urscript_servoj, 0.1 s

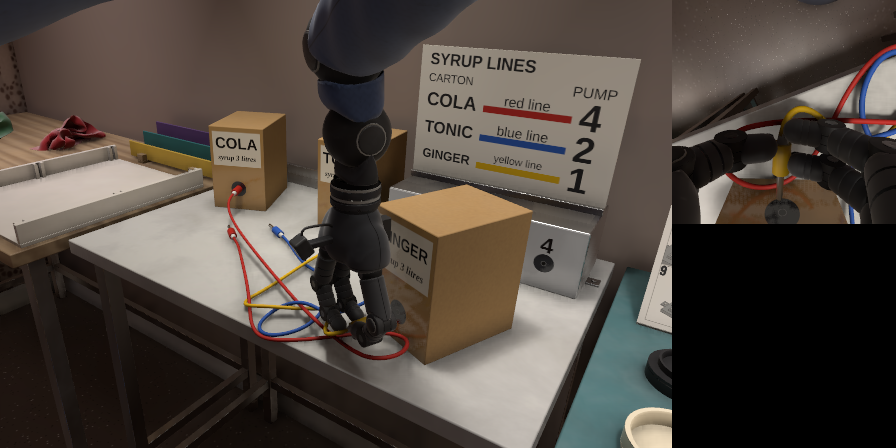R joints 115 37 -121 122 -67 8 84, 648 -182 897, 1 0 -100, 6 100 0, 6, tips 0 -17 159, 15 9 161, -15 14 160. Torso joints 630. Base. Camera 313 -643 1295, 51 76 -40, 84 -55 2
servoj([2.0099, 0.6527, -2.1137, 2.1248, -1.1719, 0.1420, 1.4729])
rq_move(245)
set_thumb([0.000, -0.017, 0.159])
set_index([0.015, 0.009, 0.161])
set_middle([-0.015, 0.014, 0.160])
set_torso([0.630])
set_base([0.000, 0.000, 0.0000])

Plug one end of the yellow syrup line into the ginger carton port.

servoj([2.0062, 0.6429, -2.1143, 2.0941, -1.1761, 0.1728, 1.4267])
rq_move(255)
set_thumb([0.000, -0.004, 0.151])
set_index([0.015, -0.003, 0.154])
set_middle([-0.015, 0.004, 0.155])
set_base([0.000, 0.000, 0.0001])
